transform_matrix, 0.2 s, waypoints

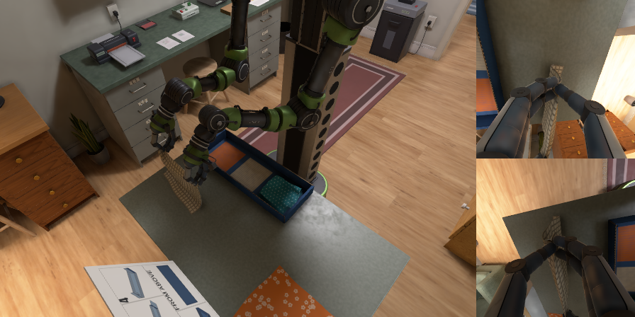R 600 -93 159, 21 -1 -98, -98 6 -21, 0, tips 0 -7 146, 12 5 147, -12 5 147. L 601 118 158, 20 2 -98, 98 8 21, 0, tips 0 7 147, 12 -4 148, -12 -6 148. Base. Camera 828 678 950, -38 -52 -77, -75 65 -7
right matrix: -0.066 -0.975 0.210 0.600 -0.998 0.065 -0.014 -0.093 0.000 -0.210 -0.978 0.159; gripper: 0.000; thumb: 0.000 -0.007 0.146; index: 0.012 0.005 0.147; middle: -0.012 0.005 0.147
left matrix: -0.087 0.975 0.204 0.601 0.996 0.084 0.022 0.118 0.004 0.205 -0.979 0.158; gripper: 0.000; thumb: 0.000 0.007 0.147; index: 0.012 -0.004 0.148; middle: -0.012 -0.006 0.148
base: 0.000 0.000 0.000

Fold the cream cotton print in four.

right matrix: -0.066 -0.976 0.208 0.578 -0.998 0.064 -0.014 -0.093 0.000 -0.208 -0.978 0.142; gripper: 0.001; thumb: 0.000 0.001 0.143; index: 0.012 -0.004 0.144; middle: -0.012 -0.001 0.144
left matrix: -0.087 0.975 0.202 0.579 0.996 0.085 0.021 0.118 0.003 0.204 -0.979 0.141; thumb: 0.000 -0.003 0.142; index: 0.012 0.005 0.144; middle: -0.012 0.003 0.144
